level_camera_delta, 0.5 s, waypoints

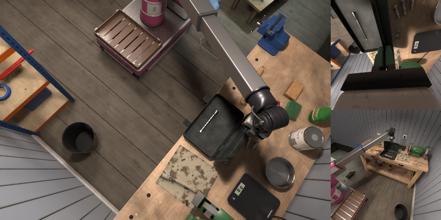R 424 838 157, 2 100 -2, 77 -3 -64, 5. Camera 1081, 9 96 27, 100 -9 0

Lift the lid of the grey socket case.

R505498496502500503496
